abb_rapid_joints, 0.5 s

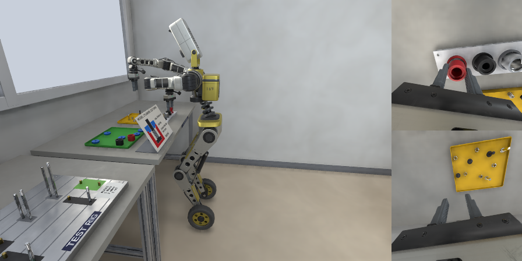R joints 106 20 -96 68 -76 95 -136, 530 -102 214, 0 0 -100, -9 100 0, 40. L joints 85 -19 -96 85 -95 85 -96, 276 -175 49, 0 0 -100, 34 94 0, 38. Torso joints 377. Base. Camera -151 1414 449, 12 -93 -34, -99 -13 0
T_ROB_R: MoveAbsJ [106.4,19.6,-95.8,68.4,-75.8,95.5,-136.4], vmax, fine, tool0;
T_ROB_R: g_MoveTo 40.0;
T_ROB_L: MoveAbsJ [85.0,-18.8,-96.3,84.6,-94.5,85.2,-96.3], vmax, fine, tool0;
T_ROB_L: g_MoveTo 38.2;
Set_torso [377.0];
Set_base [0.0,0.0,0.0];

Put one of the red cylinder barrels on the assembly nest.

T_ROB_L: MoveAbsJ [84.1,-18.9,-97.3,84.2,-95.2,84.3,-96.3], vmax, fine, tool0;
T_ROB_L: g_MoveTo 32.4;
